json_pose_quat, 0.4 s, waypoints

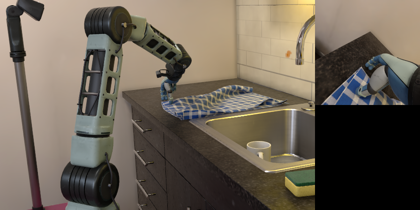R 661 390 929, 0 4 -100, -2 100 4, 59, tips 12 4 105, 20 76 105, 5 76 106, -8 34 56, -18 33 50. Camera 120 -1283 1328, 28 93 -23, 95 -30 -6
{"arm": {"position": [0.661, 0.390, 0.929], "rotation": [0.001, -0.012, 1.000, 0.019], "gripper": 0.059, "thumb": [0.012, 0.004, 0.105], "index": [0.020, 0.076, 0.105], "middle": [0.005, 0.076, 0.106], "ring": [-0.008, 0.034, 0.056], "little": [-0.018, 0.033, 0.050]}}

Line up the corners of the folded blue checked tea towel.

{"arm": {"position": [0.660, 0.389, 0.922], "gripper": 0.061, "thumb": [0.013, 0.003, 0.105], "index": [0.020, 0.075, 0.105], "ring": [-0.008, 0.034, 0.055]}}
